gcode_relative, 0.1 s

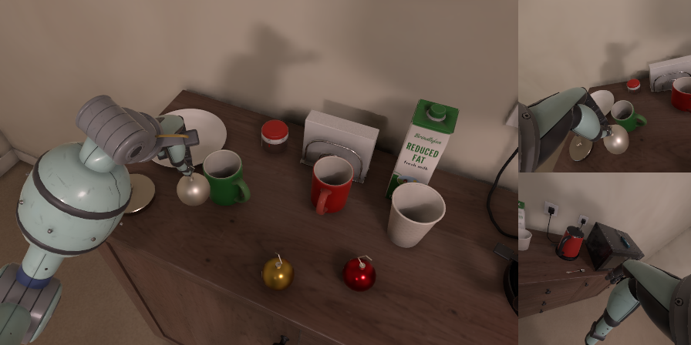R 453 6 1259, 0 0 -100, 100 0 0, 96, tips 15 -12 123, 21 106 124, 4 106 125, -13 107 122. L 321 629 1053, 16 -4 -99, -27 -96 0, 0, tips 15 -41 124, 17 -51 125, 6 -44 66, -10 -42 59. Camera 302 171 1561, 19 61 -77, 95 -33 -2

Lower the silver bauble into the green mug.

T2 G91 G1 X13.2 Y13.8 Z2.9 A0.0 B0.1 C-1.8 S0.0
